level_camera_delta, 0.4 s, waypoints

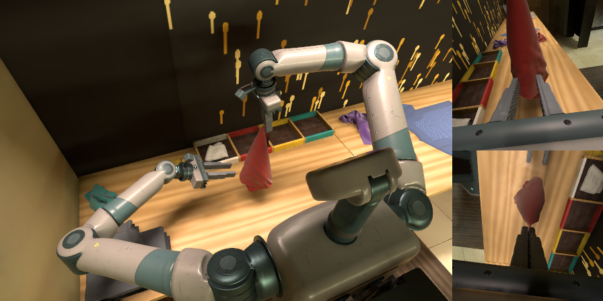R 142 675 737, 16 99 6, -34 0 94, 2. L 9 856 692, 88 34 32, 34 0 -94, 34. Base. Camera 1097, -1 73 68, 100 1 0

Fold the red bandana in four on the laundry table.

R500500500500500500498 B500500500
